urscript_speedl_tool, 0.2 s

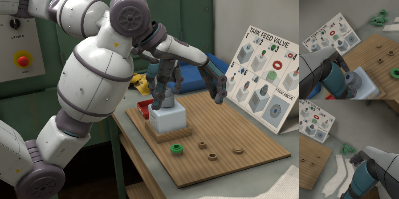R 57 408 855, 1 100 0, 98 -1 18, 119, tips 21 -13 152, 30 130 154, 6 130 155. L 12 562 1251, -2 100 1, -97 -2 -24, 32, tips 21 -22 153, 21 -94 154, 8 -54 92. Base. Camera 732, -3 43 90, 100 7 0

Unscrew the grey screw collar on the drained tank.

speedl(in_tool([0.000, 0.000, 0.000, 0.00, 0.00, 0.00]), a=5) # right
rq_move(0) # right
set_thumb([0.000, 0.000, 0.000]) # right
set_index([0.000, 0.000, 0.000]) # right
set_middle([0.000, 0.000, 0.000]) # right
speedl(in_tool([0.004, -0.001, 0.000, -0.01, 0.00, 1.26]), a=5) # left
rq_move(189) # left
set_thumb([0.000, -0.005, 0.000]) # left
set_index([0.000, 0.000, 0.000]) # left
set_middle([0.000, 0.000, 0.000]) # left
set_base([0.000, 0.000, 0.00])
